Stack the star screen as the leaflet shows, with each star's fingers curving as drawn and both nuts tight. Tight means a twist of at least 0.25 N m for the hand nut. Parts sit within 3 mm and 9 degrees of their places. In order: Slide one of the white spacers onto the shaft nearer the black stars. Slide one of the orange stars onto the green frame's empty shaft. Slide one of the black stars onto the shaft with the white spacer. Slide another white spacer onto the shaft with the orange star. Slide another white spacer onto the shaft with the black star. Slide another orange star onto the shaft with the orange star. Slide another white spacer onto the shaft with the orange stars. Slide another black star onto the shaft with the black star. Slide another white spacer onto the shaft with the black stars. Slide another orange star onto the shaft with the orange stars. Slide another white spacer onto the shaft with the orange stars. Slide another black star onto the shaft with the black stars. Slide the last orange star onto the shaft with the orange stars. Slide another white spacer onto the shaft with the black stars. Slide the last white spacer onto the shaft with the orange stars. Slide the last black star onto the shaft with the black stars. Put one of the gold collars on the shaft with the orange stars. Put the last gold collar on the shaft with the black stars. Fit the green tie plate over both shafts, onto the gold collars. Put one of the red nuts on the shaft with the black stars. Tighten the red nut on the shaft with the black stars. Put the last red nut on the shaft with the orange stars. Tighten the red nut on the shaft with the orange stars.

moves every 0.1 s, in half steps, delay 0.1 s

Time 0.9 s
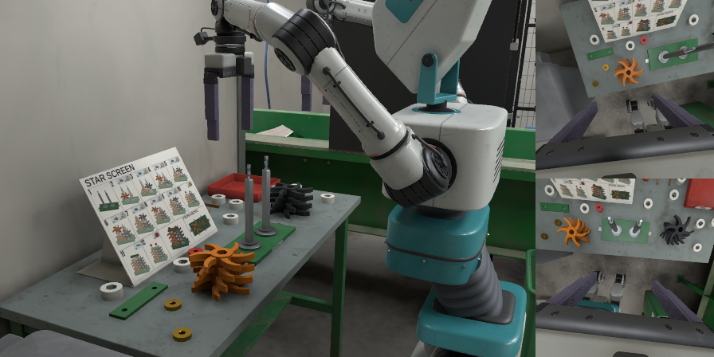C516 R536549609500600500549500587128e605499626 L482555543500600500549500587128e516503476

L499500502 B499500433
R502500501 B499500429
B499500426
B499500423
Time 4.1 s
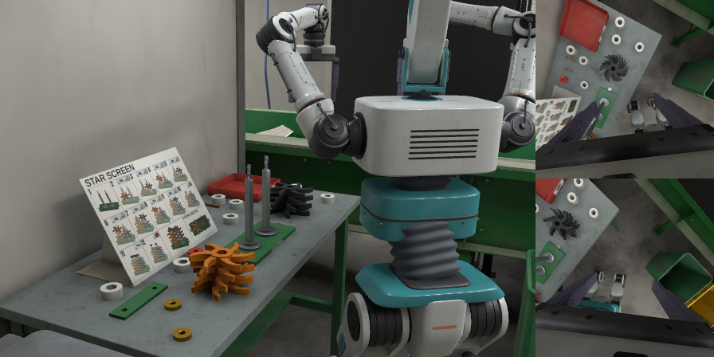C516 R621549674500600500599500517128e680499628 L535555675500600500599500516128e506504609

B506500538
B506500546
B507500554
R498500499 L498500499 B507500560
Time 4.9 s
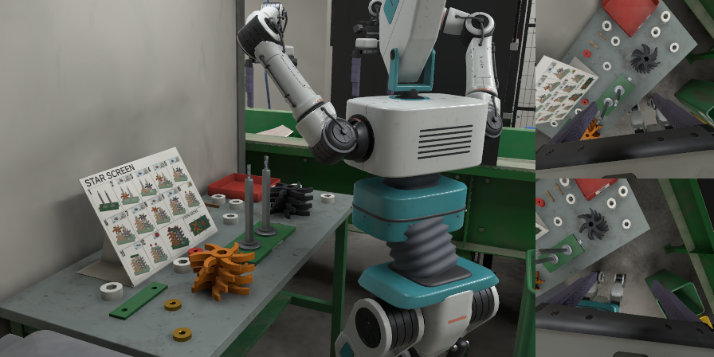C516 R582550681500600500588500548128e654499655 L501555653500600500588500548128e495504582

B509500578
B509500579
B510501579
B510501578
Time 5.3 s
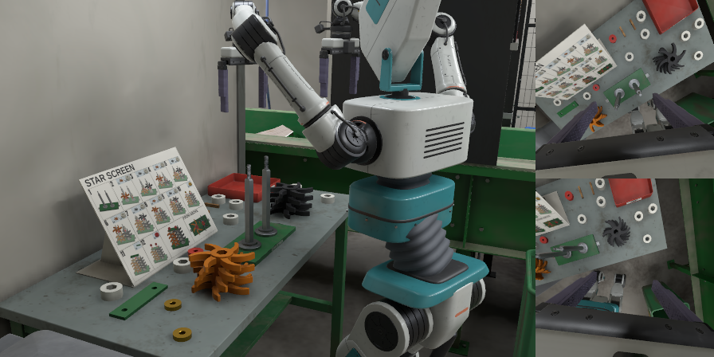C516 R554549677500600500573500568128e630499669 L482555630500600500573500568128e493504560

B509501575
B508501571
B507500567
B507500562
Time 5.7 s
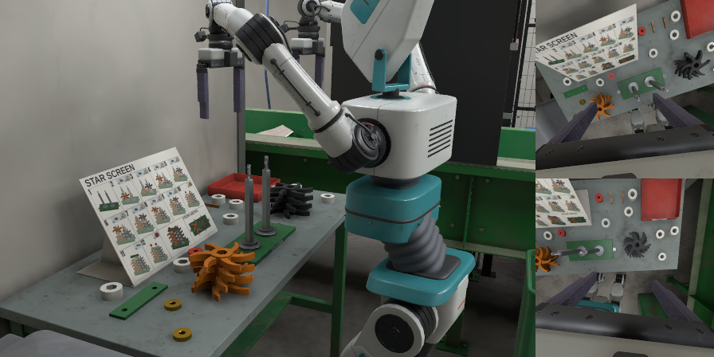C516 R529549667500600500556500583128e604499677 L469555605500600500556500583128e497504539

B507500556
B506500548
B505500541
R502500501 B504501533
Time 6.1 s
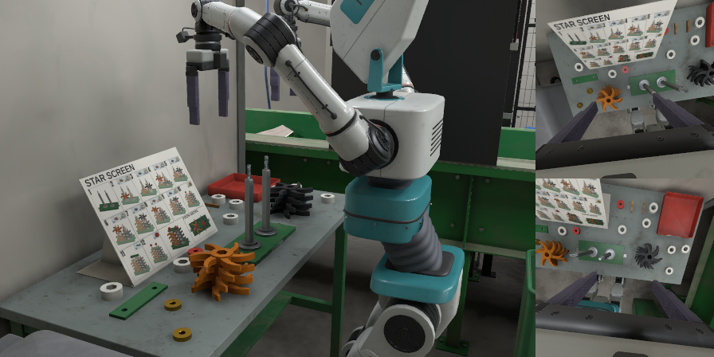C516 R512550657500600500541500591128e584499679 L464555585500600500542500591128e502504524

L501500503 B503500524
B502500515
R503500503 B500500507
hold
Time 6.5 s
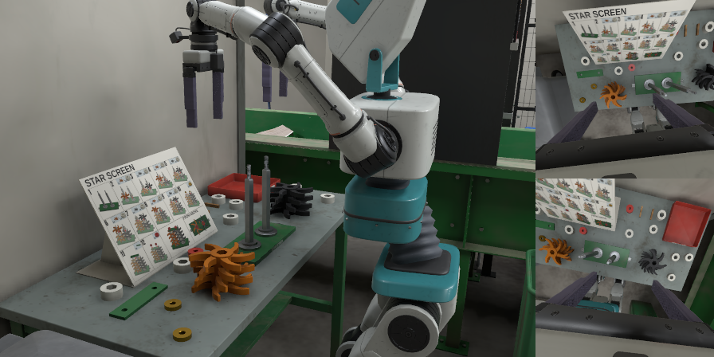C516 R506550652500600500535500594128e575499679 L462555578500600500535500594128e506504518

hold
hold
hold
hold
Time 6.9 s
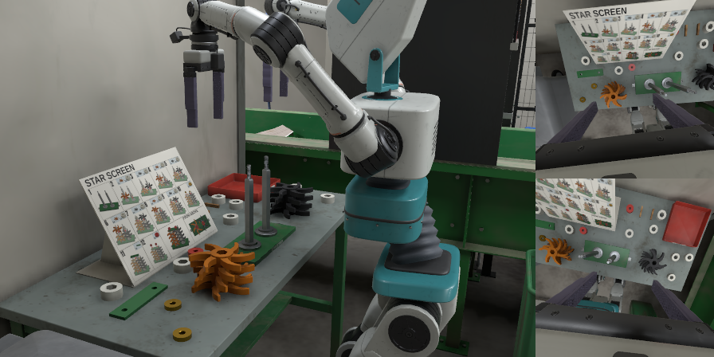C516 R507550652500600500535500594128e575499679 L463555578500600500535500594128e506504518

R497502497497500501500
R493508489493502502500
R487514483486506503500
R482516474479508505500
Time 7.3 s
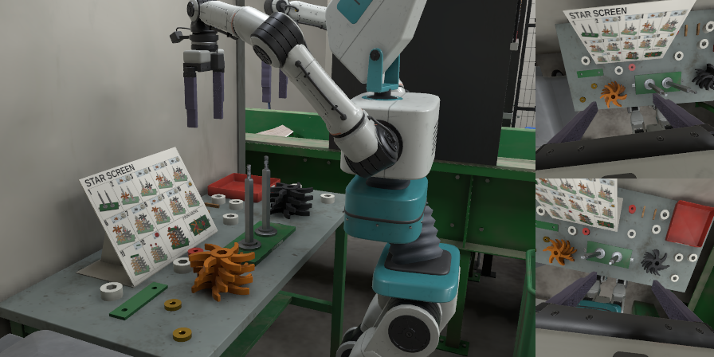C516 R506551650499600496536504593128e575499680 L463555577500600500535500594128e506504518

R476518466475510506500
R472518460468512505500
R468518452462516505500
R466514447456522505500
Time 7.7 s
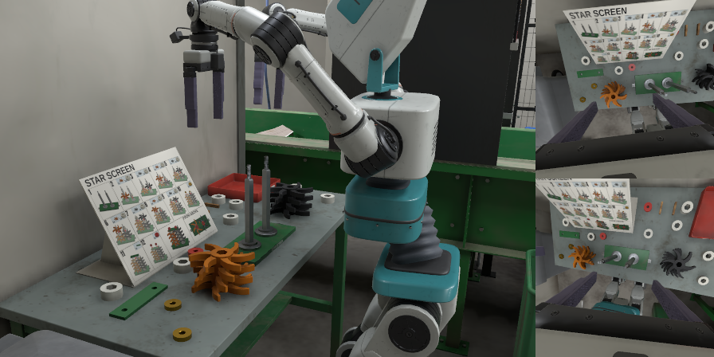C516 R500555642494597475544525586128e573503685 L463555577500600500535500594128e506504518

R462504446449526505500e495548549
R458494446444530503500e496554552
R453484453439536499500e501556549
R448472462436542496500e507562551
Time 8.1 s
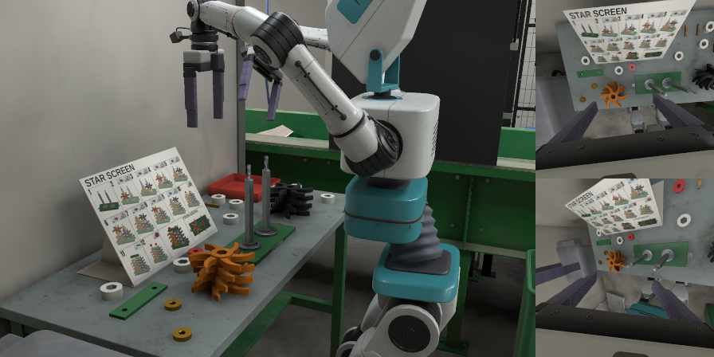C516 R491555630483580442559556559128e572513694 L463555577500600500535500594128e506504518

R444462478431546492500
R439454499426550488500
R434448525421554484500e525574548
R430448553418558479500e530580545
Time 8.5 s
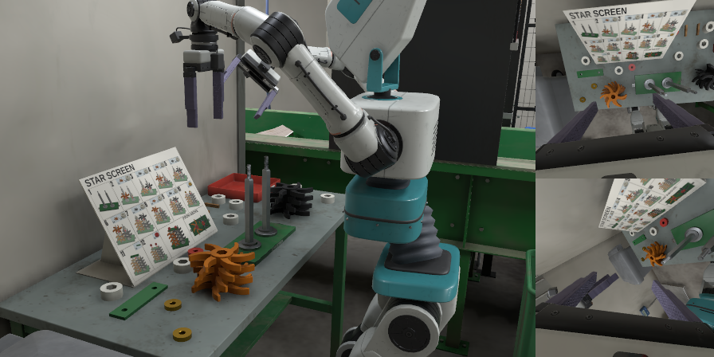C516 R478546627461543419575566499128e574526705 L463555577500600500535500594128e506503518

R429452583416560474500e537576539
R432458610413562470500
R439468633409562469500
R447476651405560468500
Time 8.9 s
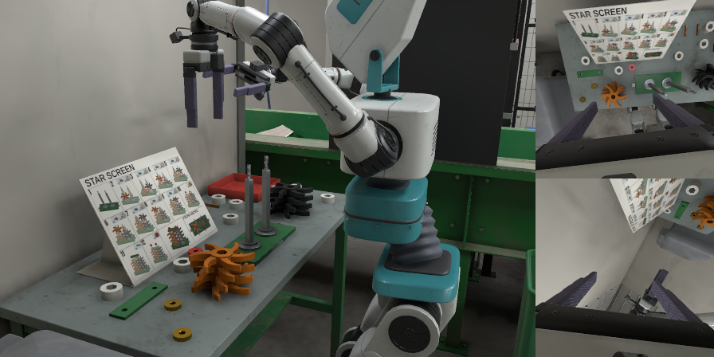C516 R463536647428503430568525431128e582542713 L463555577500600500535500594128e506504518

R456480661402558466500
R468482663397554467500
R480486654391550471500
R490488643387548476500e516514504
